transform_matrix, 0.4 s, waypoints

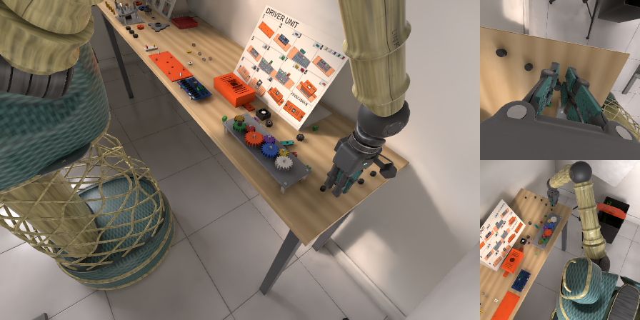R 580 -660 66, 0 0 -100, -99 13 0, 15. Base. Camera 128 -789 568, 42 50 -75, 81 -58 7
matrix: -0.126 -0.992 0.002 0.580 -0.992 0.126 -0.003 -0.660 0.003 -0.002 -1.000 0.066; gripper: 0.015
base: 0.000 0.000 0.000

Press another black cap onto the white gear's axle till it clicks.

matrix: -0.125 -0.992 -0.004 0.515 -0.992 0.125 0.000 -0.555 0.000 0.004 -1.000 0.141; gripper: 0.000
